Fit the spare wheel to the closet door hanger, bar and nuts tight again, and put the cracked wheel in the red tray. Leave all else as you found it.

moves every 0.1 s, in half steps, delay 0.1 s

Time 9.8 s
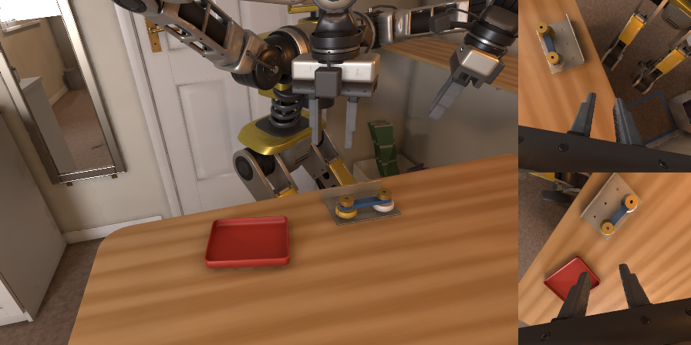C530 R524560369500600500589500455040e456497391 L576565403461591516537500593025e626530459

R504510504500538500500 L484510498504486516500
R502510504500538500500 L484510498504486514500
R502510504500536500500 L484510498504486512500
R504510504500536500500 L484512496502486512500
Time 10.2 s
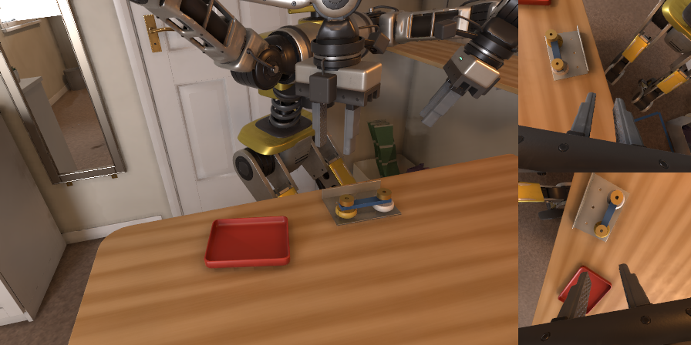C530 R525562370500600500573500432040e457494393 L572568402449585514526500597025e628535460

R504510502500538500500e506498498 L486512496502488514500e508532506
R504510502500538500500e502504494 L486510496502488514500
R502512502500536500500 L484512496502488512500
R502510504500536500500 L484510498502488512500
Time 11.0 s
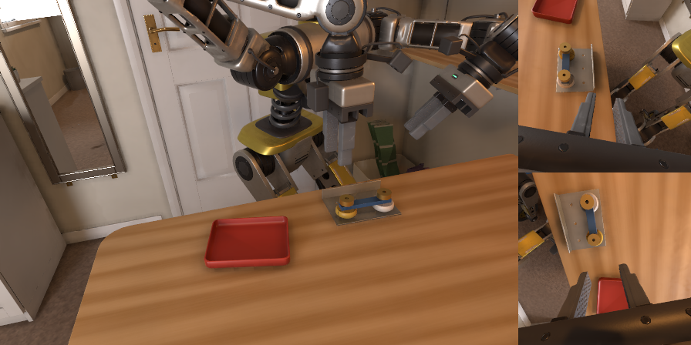C530 R526567371500600500523500403040e460492392 L565573401432573505508500600025e631546463

R504510504500538500500e500508492 L488512498500490510500
R502510502500538500500 L488512496500490510500
R502510502500538500500e506496498 L488512496500492510500
R504510504500538500500e502506492 L488512496500492510500
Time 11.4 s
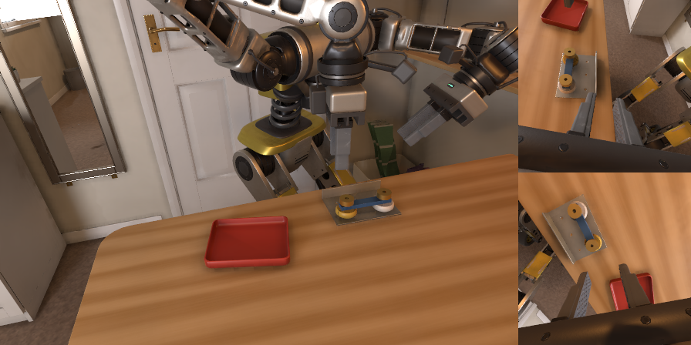C530 R527569372500600500494500400040e461492392 L562576400426567500500500600025e632551465

R504512504500536500500e502504494 L488512496500492508500
R504512502500536500500e508496498 L488512496500494508500
R504510502500538500500e502502494 L488512496498494508500
R502510502500538500500e500506492 L488512496498494508500
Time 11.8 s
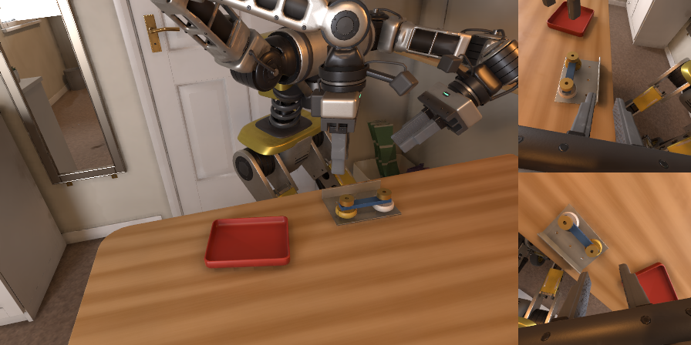C530 R528572373500600500466500406040e462492391 L560578399422562496494500600025e633555466

R502510504500536500500e506498498 L488512498500494508500
R504510504500536500500e506500496 L490512498500494508500
R504510504500538500500e502506492 L490514498500496506500
R504510502500538500500e504500496 L488512498500496506500
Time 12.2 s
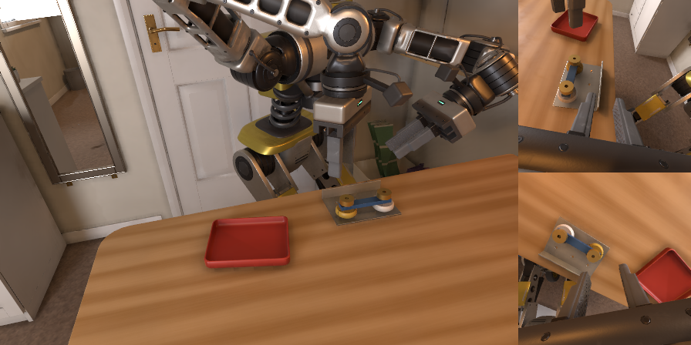C530 R528574373500600500441500420040e463493390 L557581398418557491489500599025e633559468

R504508502500538500500e506498498 L488512498500496506500
R504510502500536500500e502506492 L490512498498496506500
R502510502500536500500e502504494 L488512498498498506500
R502510504500538500500e508496498 L490514498500498504500
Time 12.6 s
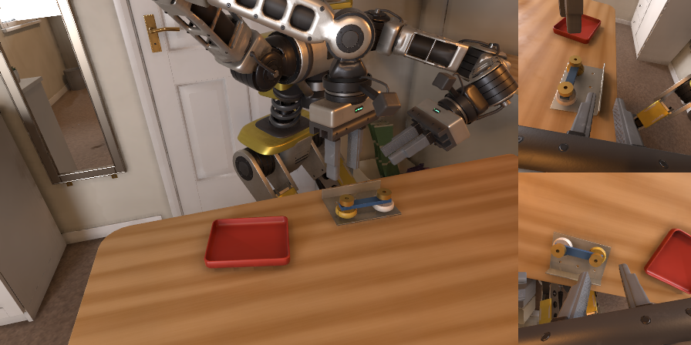C530 R529577374500600500418500443040e464494388 L554584398416553488486500599025e632563468

R504510504500538500500e504504494 L490514498500498504500
R504510504500536500500e502508492 L490514498500498504500
R502510504500538500500e508498498 L490512498500498504500
R504510502500538500500e512492500 L492510498498498504500
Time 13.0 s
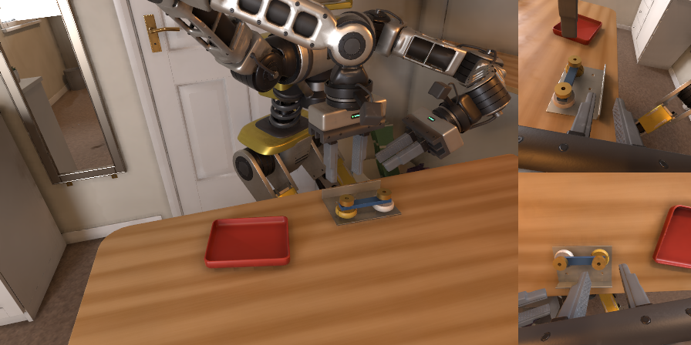C530 R530579375500600500406500466040e465494387 L552587397415551487485500599025e631566469

R504512502500536500500e506504492 L492512498498498504500
R504512502500536500500e502508492 L492512498500498504500
R502510504500538500500e508498498 L492512498
R504510504500538500500e506500496 L494510500500500502500
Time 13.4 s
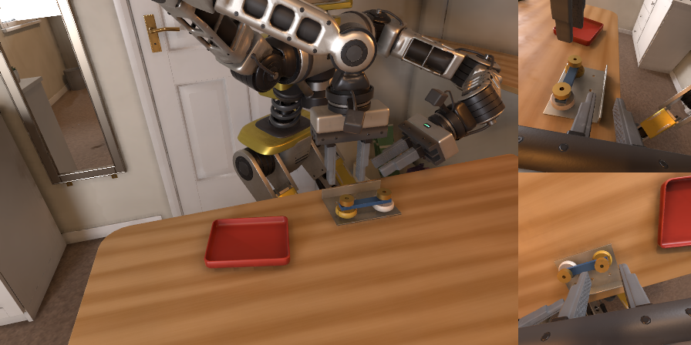C530 R531581375500600500400500498040e467494386 L550590397413548486484500599025e630569469

R504510502500538500500e502508490 L496510500
R502510502500536500500e504504492 L496510500500500502500
R502508504500534500500e504504494 L496508500
R504508504500534500500e502510492 L496506500500498502500
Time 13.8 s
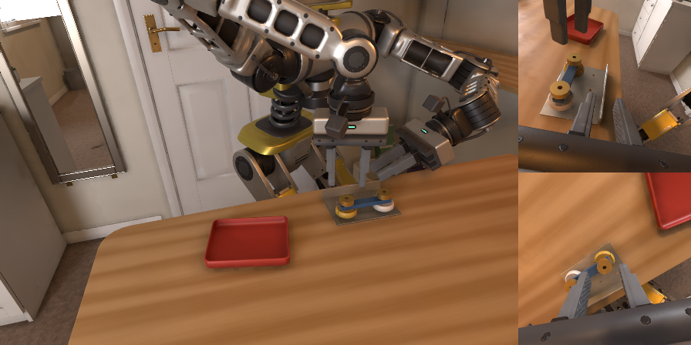C530 R531583376500600500403500523040e468495385 L549592397413547486484500599025e630570469

R504508502500530500500e504506494 L496506498
R502508502500526500500e508496498 L496506498
R502506502500524500500e510492502 L496506500
R502506502500520500500 L498506500
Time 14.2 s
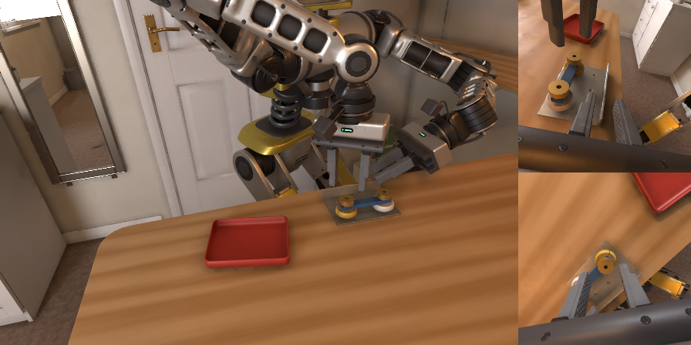C530 R532585377500600500411500545040e469495384 L548593396412546485483500599025e629571469

R500504502500514500500e502502498
R500504502500510500500e496508494
R500502500500508500500e494512492 L498502500
R502500500500506500500e494512492
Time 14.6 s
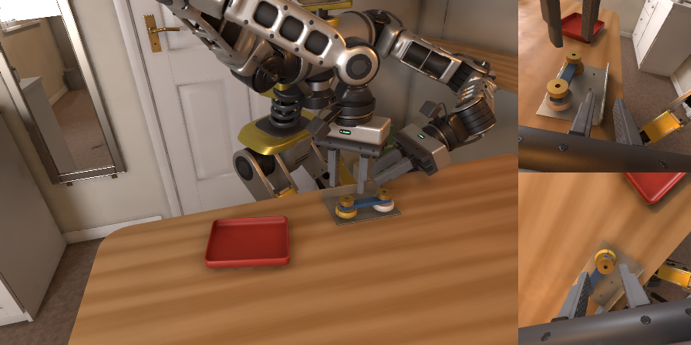C530 R532586377500600500417500556040e470495383 L548594396412546485483500599025e629572469

hold
hold
hold
R500504500
R498506500 L500502500
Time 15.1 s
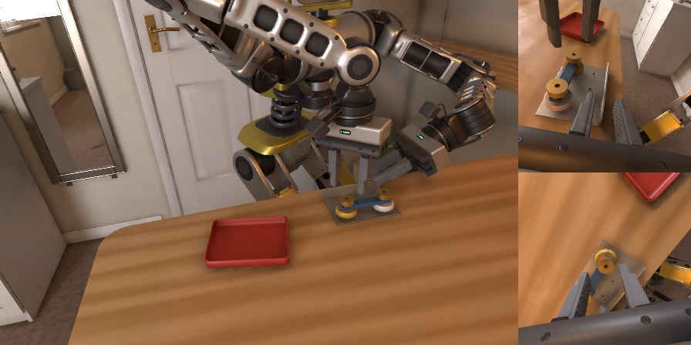C530 R532586377500600500418500558040e469497382 L548594396412546485483500599025e629572469

R498510502 L500506500
R500514502 L500508500
R500516500 L498508500498500502500
R498514500 L498508500
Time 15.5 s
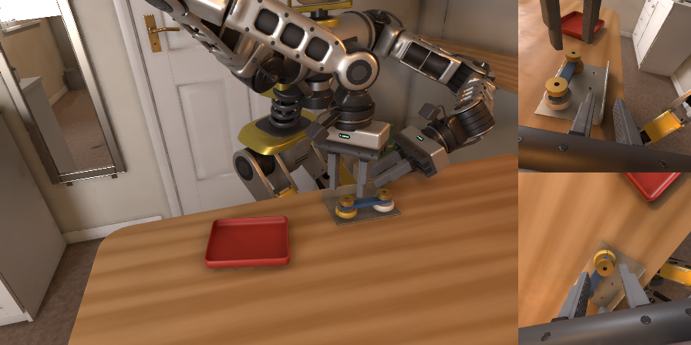C530 R532588377500600500418500558040e470497382 L548595396412546485483500599025e629572469

R498516502 L500508500
R500516502 L500508500
R500516500 L500508500
R500514500 L500506500
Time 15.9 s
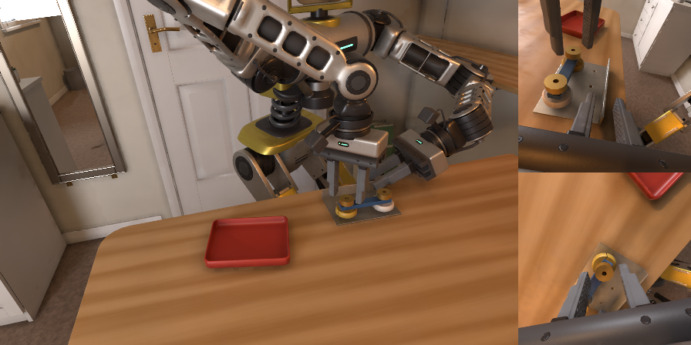C530 R532592378500600500418500558040e471498381 L548597396412545485483500599025e628574470

R500510500 L500506500
R500506500
hold
hold
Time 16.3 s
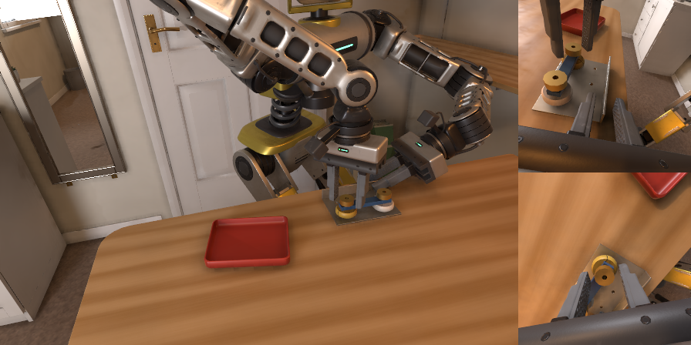C530 R532594378500600500418500558040e472498380 L548598396412545485483500599025e628575470

hold
L500500500500502500475
hold
L500500500500500500500
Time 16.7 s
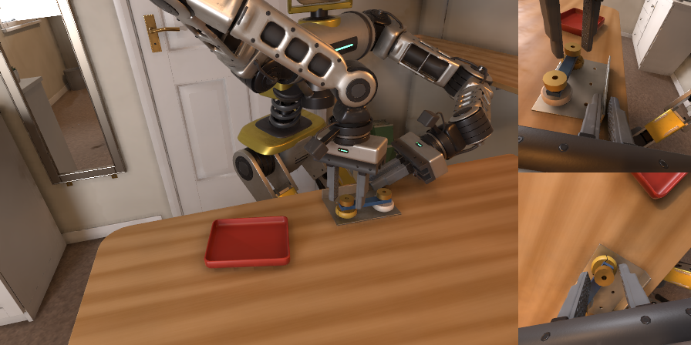C530 R532594378500600500418500558040e473498380 L548598396412545485484500599003e628575470

hold
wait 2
R500502500500500500496
hold
R500500500500500500496
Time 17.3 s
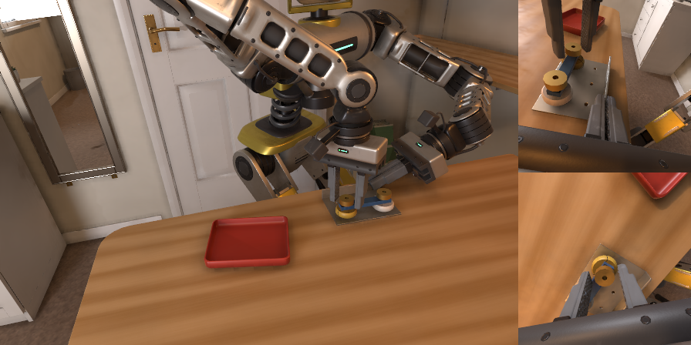C530 R532595378500600500418500558036e473498380 L548598396412545485483500599003e628575470

hold
R500500500500500500496
hold
R500500500500500500496
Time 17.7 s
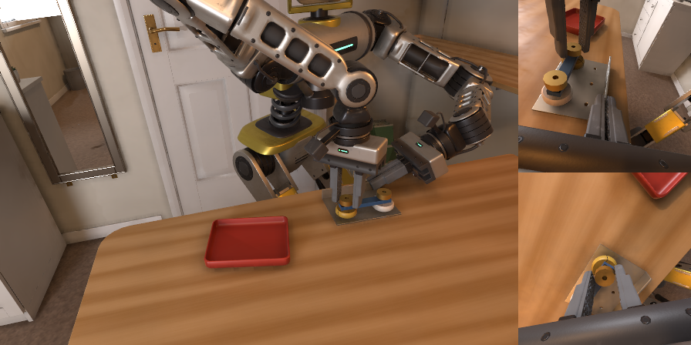C530 R532594378500600500418500558029e473498380 L548598396412545485483500599002e628575470

hold
R500500500500500500496
hold
R500500500500500500496
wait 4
R500500500500490500500
R500500500500474500500
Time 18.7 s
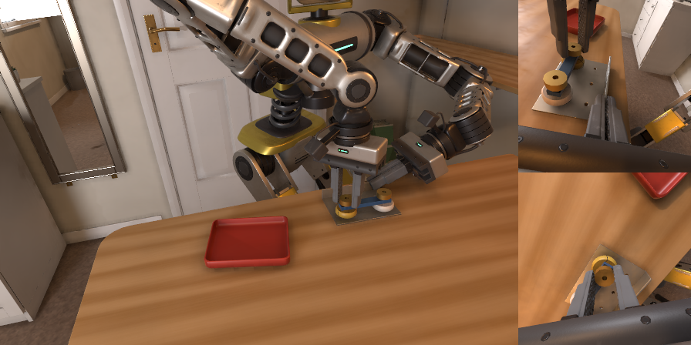C530 R532595378500600500418500557025e473498380 L548598396412545485483500599002e628575470

R500500500500462500500
R500500500500460500500
R500500500500460500500
R500500500500460500500
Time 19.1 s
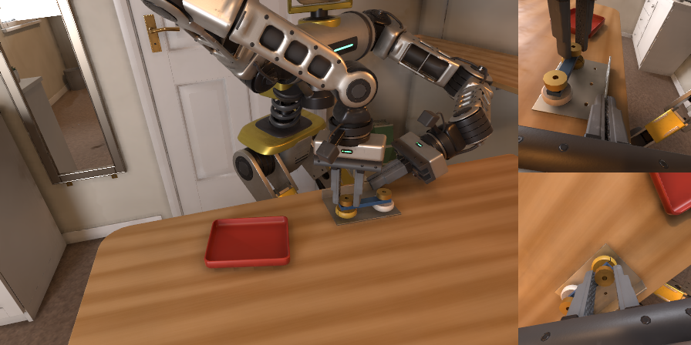C530 R532594378500600500405500533025e471500379 L548598396412545485483500599002e628575470

R500500500500460500500
R500500500500460500500
R500500500500460500500
R500500500500460500500
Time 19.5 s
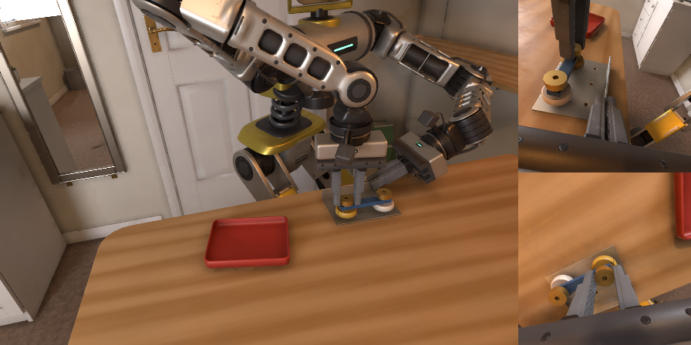C530 R532594378500600500400500502025e470502378 L548598396412545485483500599002e628575470

R500500500500460500500
R500500500500460500500
R500500500500460500500
R500500500500464500500
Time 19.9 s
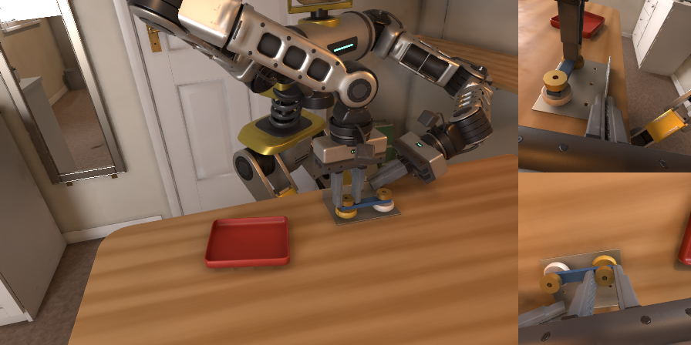C530 R532594378500600500404500471025e469504377 L548598396412545485483500599002e628575470

R500500500500478500500
R500500500500492500500
hold
hold
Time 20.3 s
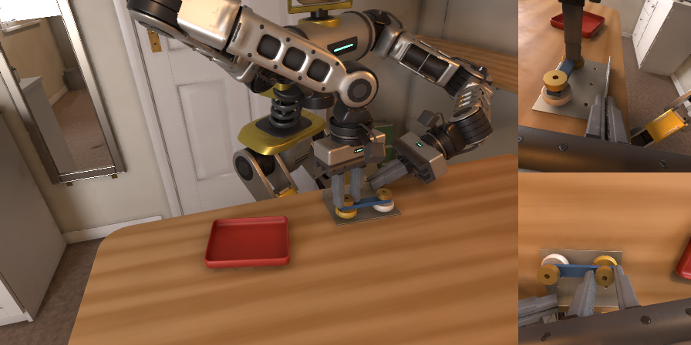C530 R532594378500600500409500458025e469505377 L548598396412545485483500599002e628575470

R500500500500476500500
R500500500500430500500
R500500500500398500500
R500500500500390500500
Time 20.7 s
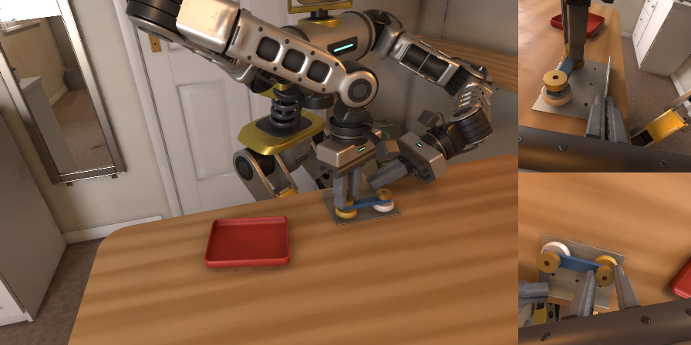C530 R532594378500600500430500429025e468506376 L548598396412545485483500599002e628575470

R500500500500390500500
R500500500500388500500
R500500500500388500500
R500500500500390500500
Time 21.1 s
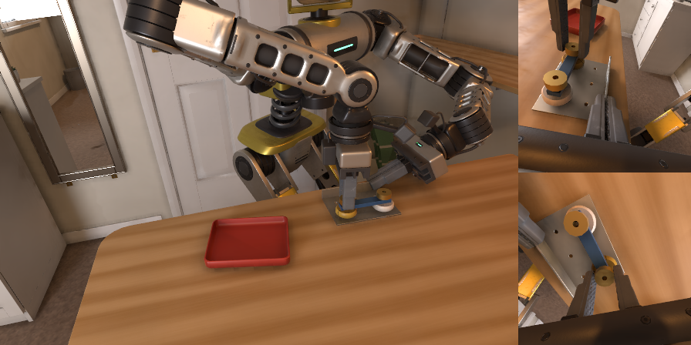C530 R532594378500600500507500400025e466510375 L548598396412545485483500599002e628575470

R500500500500390500500
R500500500500388500500
R500500500500388500500
R500500500500388500500
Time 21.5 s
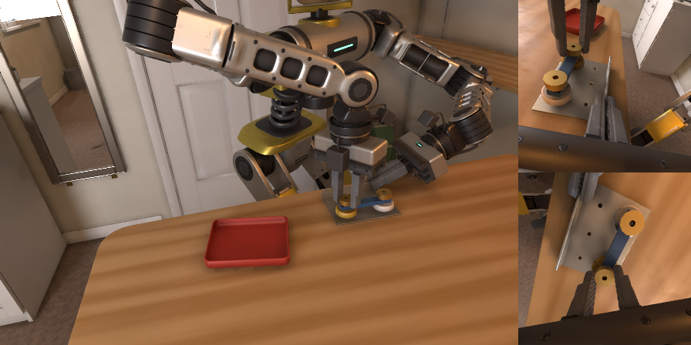C530 R532594378500600500580500440025e465513374 L548598396412545485483500599002e628575470

R500500500500388500500
R500500500500390500500
R500500500500390500500
R500500500500388500500
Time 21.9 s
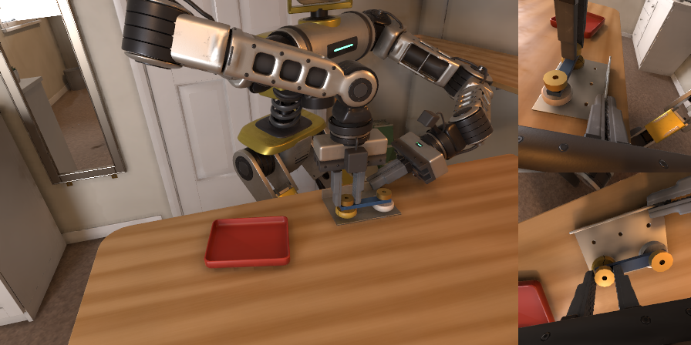C530 R532594378500600500598500520025e464515373 L548598396412545485483500599002e628575470

R500500500500388500500
R500500500500390500500
R500500500500414500500
R500500500500460500500
